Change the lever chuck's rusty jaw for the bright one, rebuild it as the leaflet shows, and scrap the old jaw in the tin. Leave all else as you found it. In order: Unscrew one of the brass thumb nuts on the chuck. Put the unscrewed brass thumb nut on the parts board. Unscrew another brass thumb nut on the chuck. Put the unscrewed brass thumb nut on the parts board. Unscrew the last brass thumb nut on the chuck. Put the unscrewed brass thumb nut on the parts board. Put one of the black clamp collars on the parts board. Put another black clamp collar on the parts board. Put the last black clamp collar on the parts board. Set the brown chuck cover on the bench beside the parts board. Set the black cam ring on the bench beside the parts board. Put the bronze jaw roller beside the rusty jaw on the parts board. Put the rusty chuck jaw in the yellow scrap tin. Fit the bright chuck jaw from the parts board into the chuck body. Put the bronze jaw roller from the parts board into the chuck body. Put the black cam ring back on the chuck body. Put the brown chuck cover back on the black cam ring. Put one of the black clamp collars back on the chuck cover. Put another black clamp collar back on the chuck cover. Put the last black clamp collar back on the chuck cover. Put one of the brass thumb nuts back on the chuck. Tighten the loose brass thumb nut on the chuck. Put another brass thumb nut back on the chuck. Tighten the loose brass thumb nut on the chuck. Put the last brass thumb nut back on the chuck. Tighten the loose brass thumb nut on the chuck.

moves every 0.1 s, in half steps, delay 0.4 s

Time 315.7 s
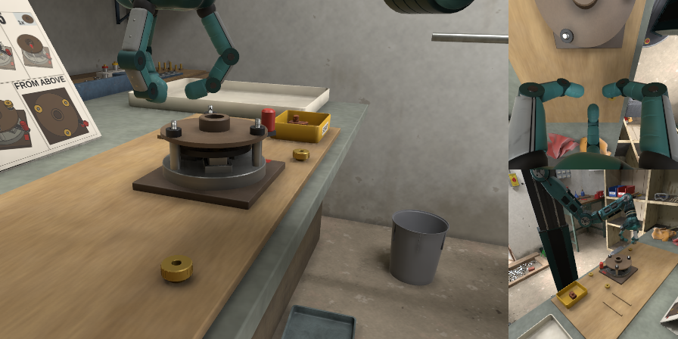C520 R479521358500600500568500427031t500476636i520512636m480512636e547486370

R515506441498482499500
R511508453497486500500
R509512469499490502500
R503512482500494500500
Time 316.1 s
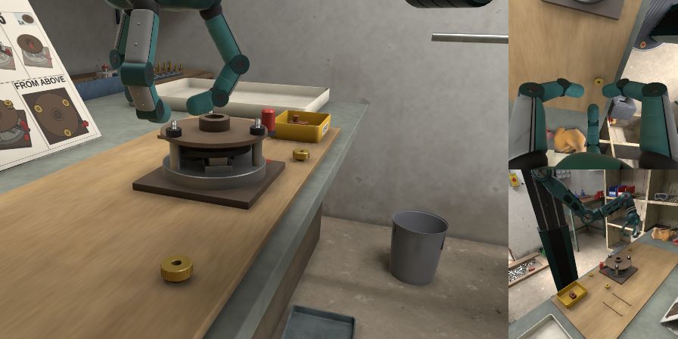C520 R482522340500600501580500440031t500476636i520512636m480512636e549484363

hold
hold
R500500500
hold
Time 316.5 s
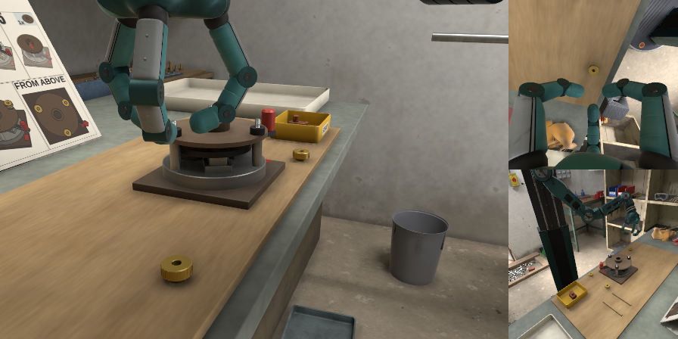C520 R484524333500600500585500447031t500476636i520512636m480512636e551484360

hold
R500502500
Re503490502
Re505478504
Re506470505
Re506470505
Re506470505
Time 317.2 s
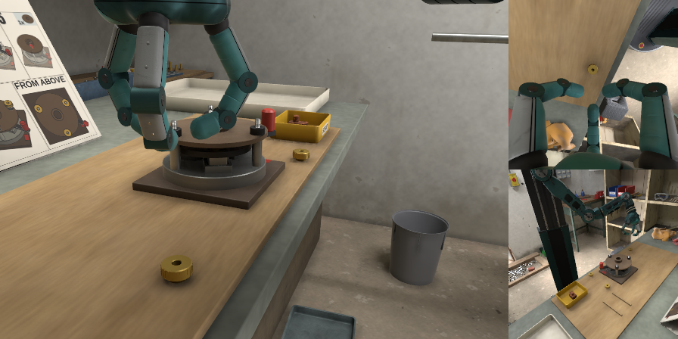C520 R484525333500600500585500447031t500476636i520512636m480512636e551483360

R500500500e505470504
R500498500e505474504
Re503484502
hold
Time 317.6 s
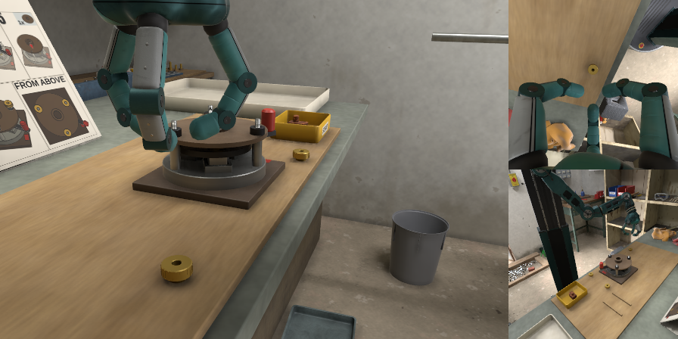C520 R484525333500600500585500447031t500476636i520512636m480512636e552477361

hold
hold
Rt500498503i502501503m497501503
Rt500485512i513508512m487508512
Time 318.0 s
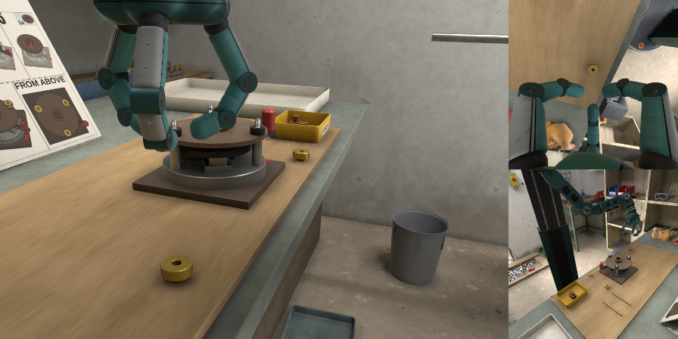C520 R484525333500600500585500447031t500476636i520512636m480512636e552473361

Rt500467517i532518518m468519518
Rt500451513i544526513m455526513
Rt500460505i539522504m461522504
Rt500473499i523513498
Rt500488497
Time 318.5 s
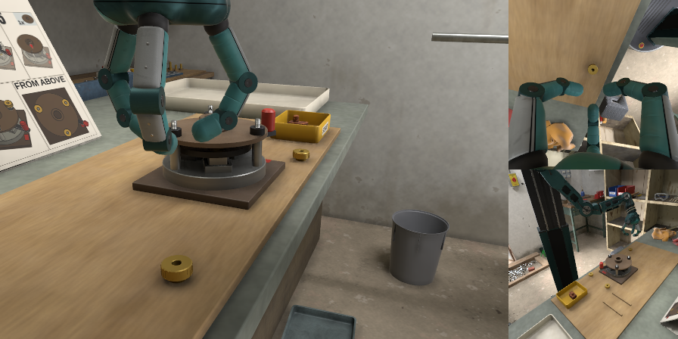C520 R484524333500600500585500447063t500460649i534520649m466520649e552474361

Rt500495498
hold
R499506502500498500500t500510500i496497499m504498499
R499516502500494500500t500514500i491495499m509495499
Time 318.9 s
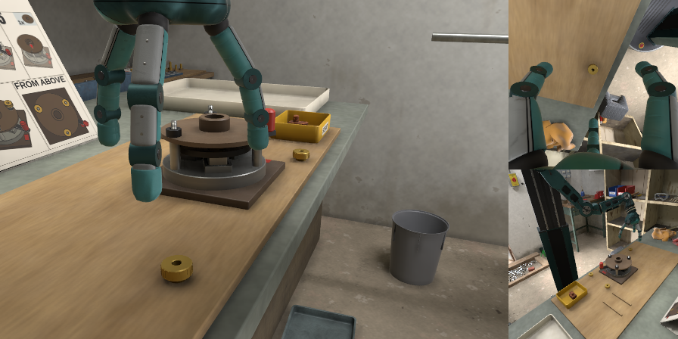C520 R484524333500600500585500447148t500418654i572541653m428541653e552474361

R502530501500490500500i491495500m509495500
R503540500500488500500t500507500i490494500m509495500
R502546501500486500500t500505500i490494500m510494500
R500548500499486502500t500504500i490494500m509495500
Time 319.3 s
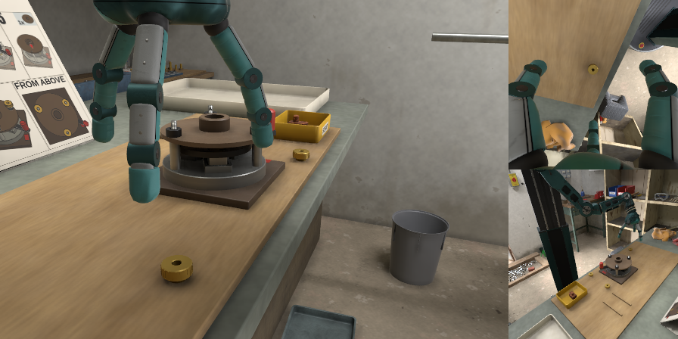C520 R483526333500600500586500449137t500425653i568539653m432539653e552474362

R500548500499486502500t500505500i490494500m509495500
R498544499500486500500t500506500i490494500m510494500
R497536500500488500500t500507500i490494500m510494500
R497530500499490502500t500508500i490494500m510494500
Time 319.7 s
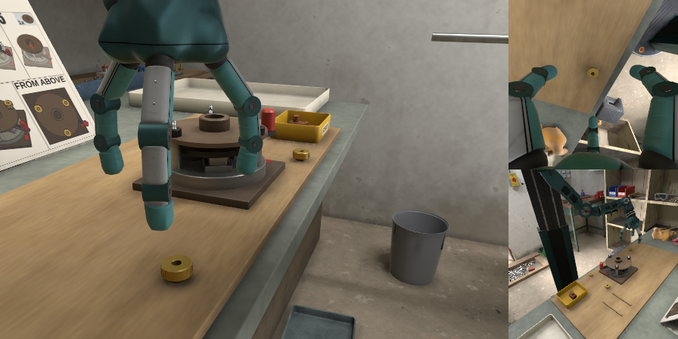C520 R484533333500600500590500456116t500433653i557533653m443533653e554475363

R499524502499492502500t500508500i490494500m510494500
R500518500500494500500t500508500i490494500m510494500
R500510500500496500500t500508500i490494500m511494500
Rt500510500i489494500m511494500
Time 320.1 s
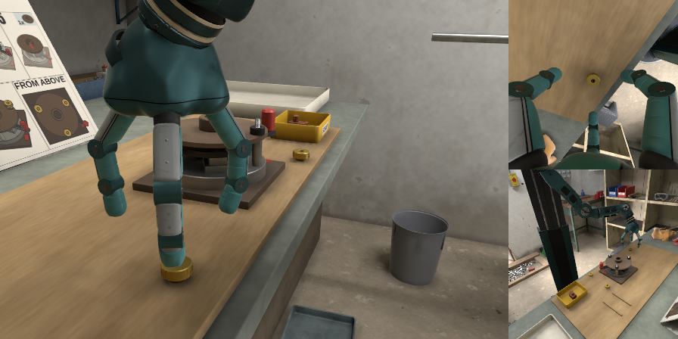C520 R483542333500600500593500464093t500440653i545526653m454526653e554475363

R500502500t500512500i489494500m511494500
Rt500512500i495497500m505497500
Rt500512500i496498500m505497500
Rt500512500
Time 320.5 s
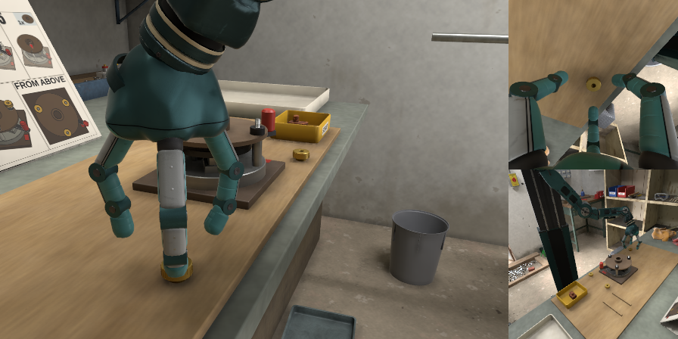C520 R483545333500600500595500468067t500451653i533519653m466519653e553475364

Rt500503499i494496498m507496498
Rt500502500i499499500m501499500
Rt500502499i498499499m502499499
R500504500t500502500i502501500m498501500
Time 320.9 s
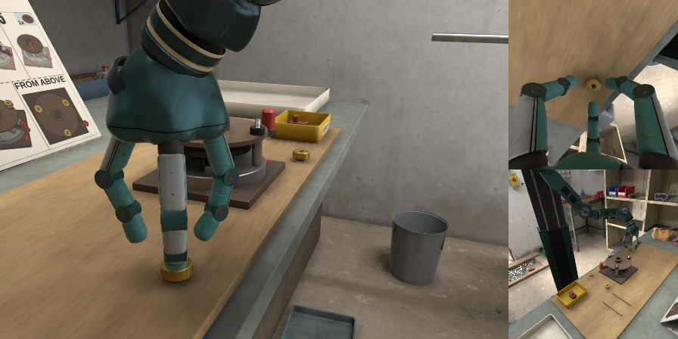C520 R483545333500600500595500468045t500466653i525514653m475515653e553475364

R501512498i499499499m501499499
R502520497t500505499i494496498m506496498
R501526498t500509497i488493495m512493495
R501526498t500501500i503502501m497502501
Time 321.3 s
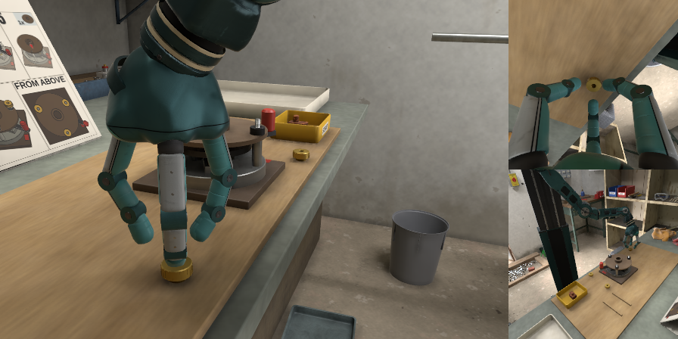C520 R483545333500600500595500468037t500471652i522513652m478513652e553475364

R500520500
R502514501t500496502i509505504m491505504
Rt500498501
hold
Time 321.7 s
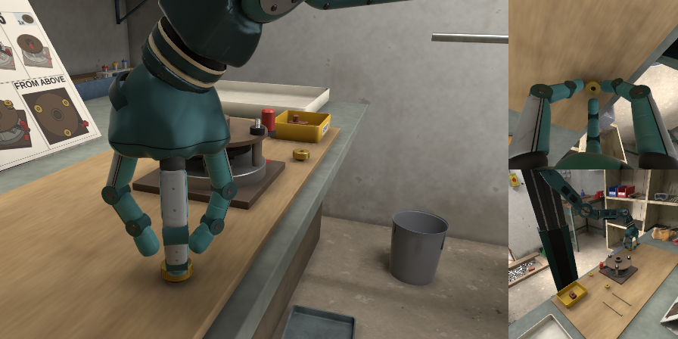C520 R483550332500600500595500468022t500477650i515509649m485509649e552474362

hold
R500500500
hold
hold
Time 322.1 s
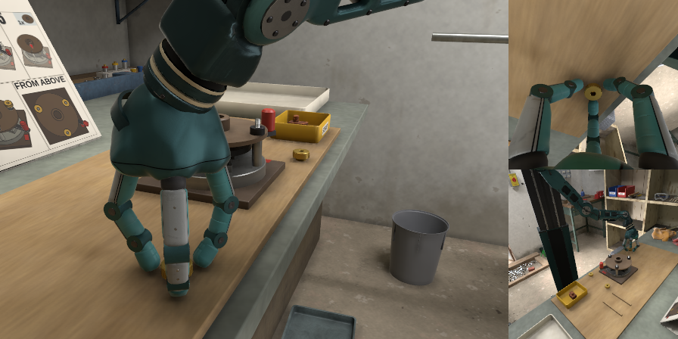C520 R483552332500600500595500468038t500473652i524514653m476514653e552474362

Rt500505500i495497500m505497500
hold
Rt500505500i495497499m506497499
Rt500505500i495497499m506497499
Rt500505500i495497500m505497500
Rt500501500i499500500m501500500
Rt500504498i495497497m506497497
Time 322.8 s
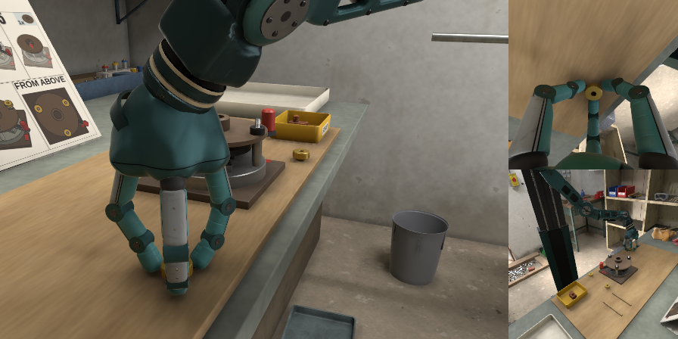C520 R483552332500600500595500468028t500478652i519511653m481511653e552474362

Rt500508496i489494494m511494494
Rt500511495i486492493m514492492
hold
hold
hold
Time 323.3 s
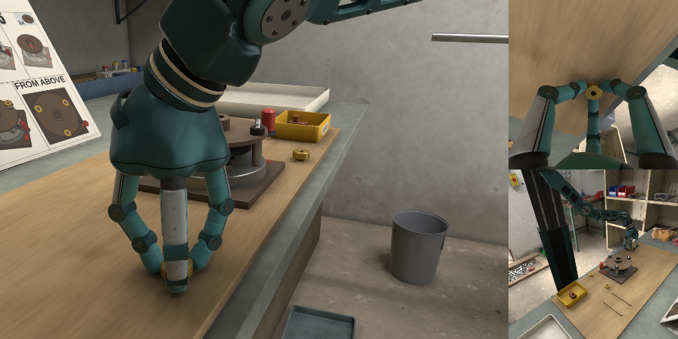C520 R483552332500600500595500468023t500480652i517510652m483510652e552474362

R500492500
R500486500
R500478500
R502474501
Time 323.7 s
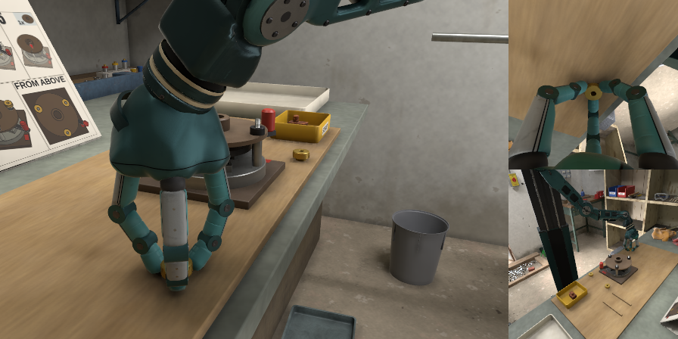C520 R483552332500600500595500468022t500480652i517510652m484509652e552474362

R502462501500498500500
R500450503
R497430508500494500500
R494418518500492500500
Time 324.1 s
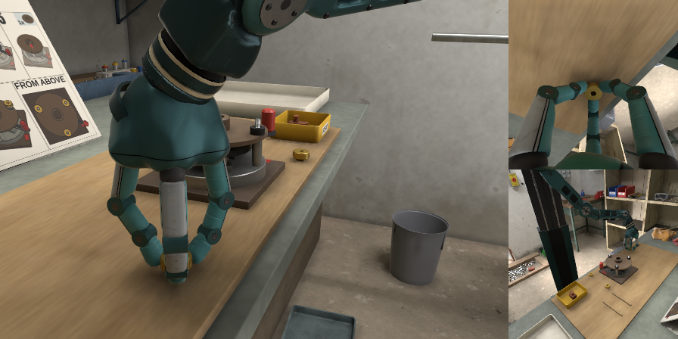C520 R483548332500600500595500468022t500480652i517510652m484509652e553475363

R491414536500492500500
R489422554501492498500
R489438574501490498500
R487452590500490500500
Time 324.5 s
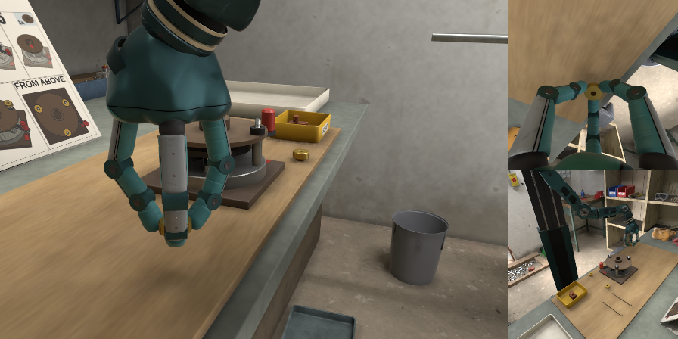C520 R483537333499600500596501471022t500480652i517510652m484509652e555477366

R487472603500490500500
R482486607500490500500
R482496604501490498500
R484498598501490498500
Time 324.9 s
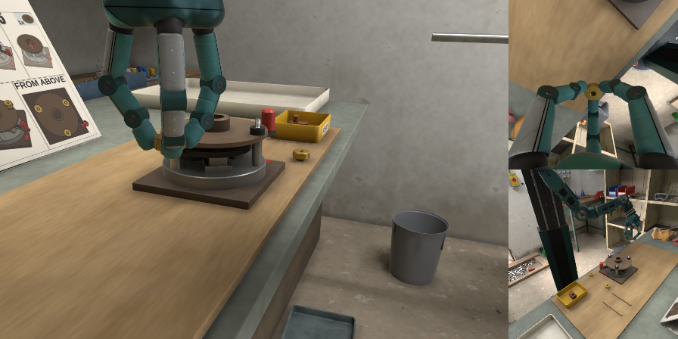C520 R481523345499600500597501477022t500480652i517510652m484509652e556479372

R486500588500492500500
R489504577500494500500
R491508566500496500500
R493510552502496501500
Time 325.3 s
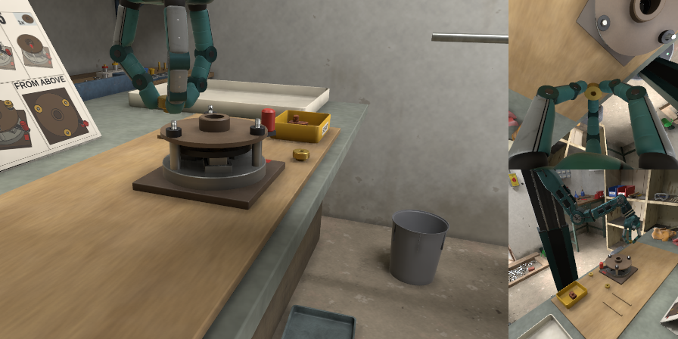C520 R477520367500600500599500484022t500480652i517510652m484509652e556481382

R493512535i488492493m512493494
R496512519
R496508509500500500500
hold
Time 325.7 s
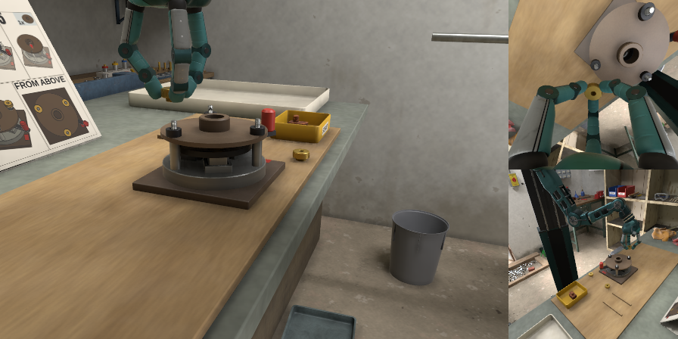C520 R475521382500600500599500488022t500480652i517510652m484509652e556482387

R500500500
hold
hold
R500502500
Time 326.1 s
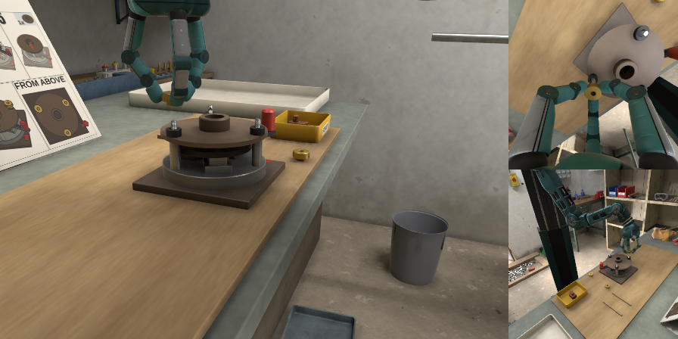C520 R474523386500600500599500489022t500480652i517510652m484509652e556482389

R501506498
R501508498
R500510500
R500510500
R500510500
R500510500t500511495i488492494m511493494
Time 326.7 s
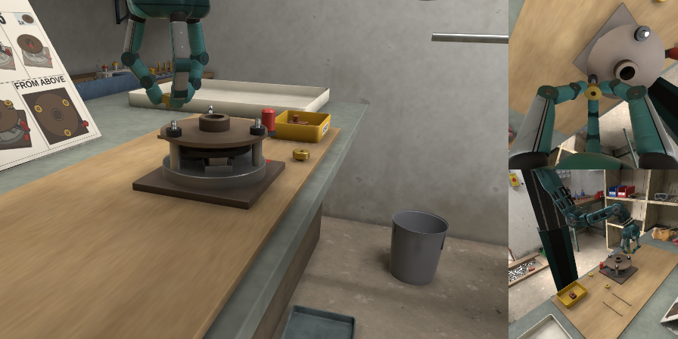C520 R474524386500600500599500489022t500480652i517510652m484509652e556482388

R500510500
R500508500i488492494m511493494
R498506499i488492494m511492494
R498506499i488492494m511492494
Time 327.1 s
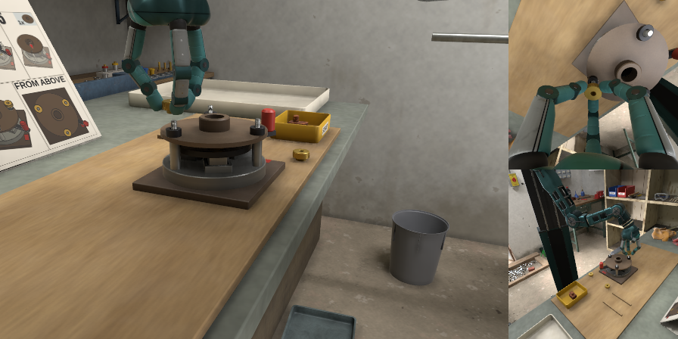C520 R474526385500600500599500489022t500480652i517510652m484509652e556482388

R499508502i488492494m511492494
R500508500i488492493m511492494
R502508501i488492493m511492494
Ri488492494m511492494
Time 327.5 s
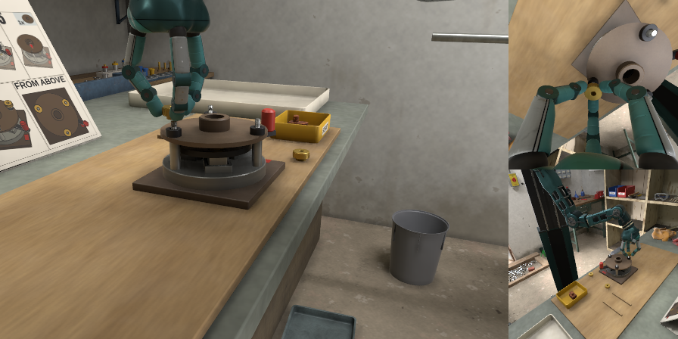C520 R474528385500600500599500489022t500480652i517510652m484509652e556482388

R500504500i488492494m511492494
Ri488492494m511492494
Ri488492493m511492494
Ri488491493m511492494
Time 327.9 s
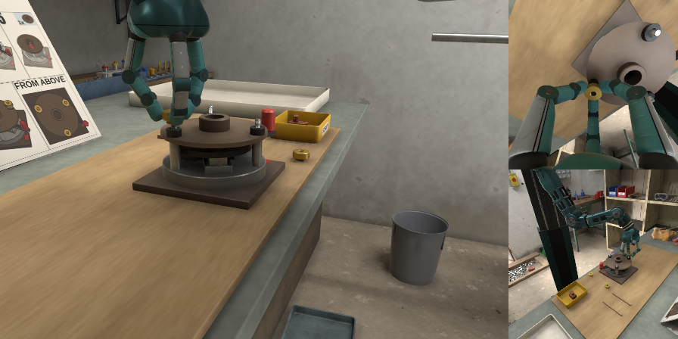C520 R474529385500600500599500489022t500480652i517510652m484509652e557482389

R500500500500518500500i488492493m511492494
R500500500498552499500i488492494m511492494
R498500499498586499500i488492494m511492494
R498502499500610500500i488492494m511492494
R500502497500620500500i488492494m511492494
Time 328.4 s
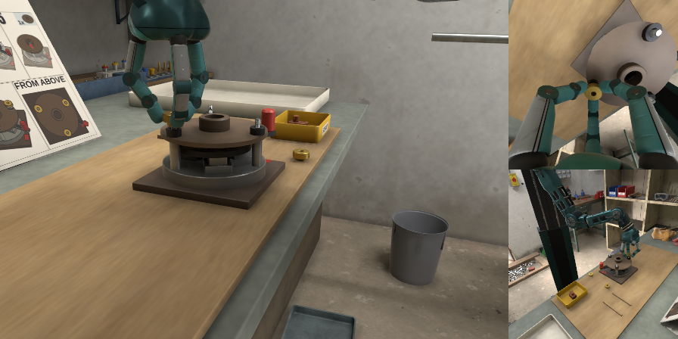C520 R474530385500600500599500488022t500481652i517510652m484509652e557482388

R500502497501624498500i488492494m511492494
R498502499501626498500i488492494m511493494
R498502499501624498500i488492494m511493494
R500498497501598498500i488491493m511493494
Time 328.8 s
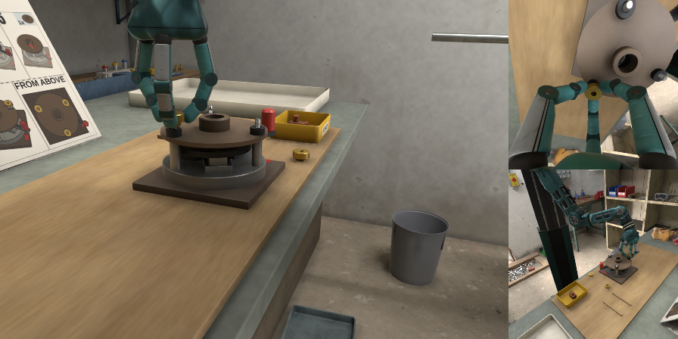C520 R474530385499600499566500425022t500481652i517510652m484509652e551479384

R501492498500552497500i488491494m511493495
R501490498498516499500i488491494m511493495
Ri488492494m511492494
Ri488491493m512492494
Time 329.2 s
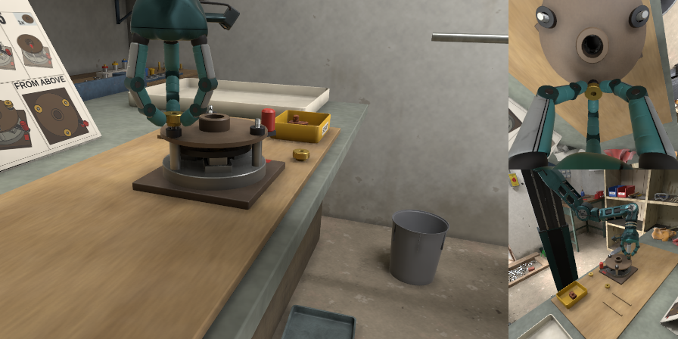C520 R474530386499600500496500400022t500481652i517510652m484509652e537469380

Ri488491493m512492494
Ri488491494m512492494
R503498500i489492494m512492494
Ri489491494m512492494
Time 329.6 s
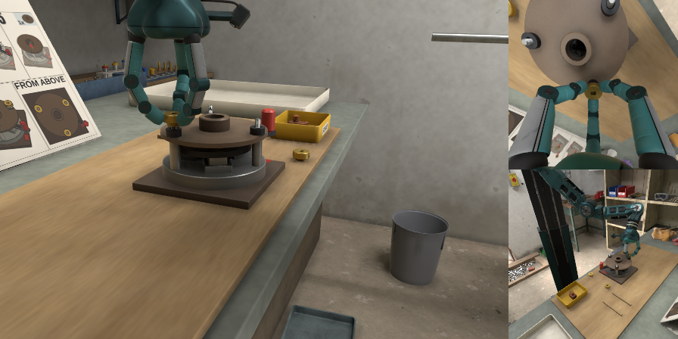C520 R474529386500600500483500402022t500480652i517510652m483510652e536468380

Ri488491493m511492494
Ri488491493m512492493
Ri489491493m512492493
Ri489492494
Ri489492494m512492494
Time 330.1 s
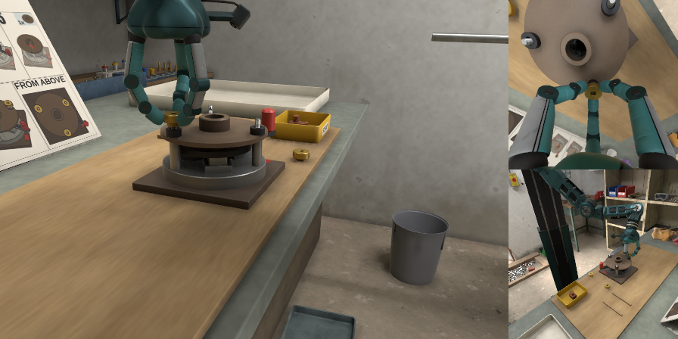C520 R474529385500600500483500401022t500480652i517510652m483510652e537468380

Ri489492494m512492494
R500498500t500508497i492494496m508494496
R498494499500498500500t500502499i498498499m503498499
R498492499500488500500t500499500i501500500m499500500
R498494499500466500500t500499500m499501500
R500496500500442500500t500499500i501501500m498501500
R500500500500420500500t500498500i501501500m497502500
R502502501500408500500t500495499i503502499m495503499
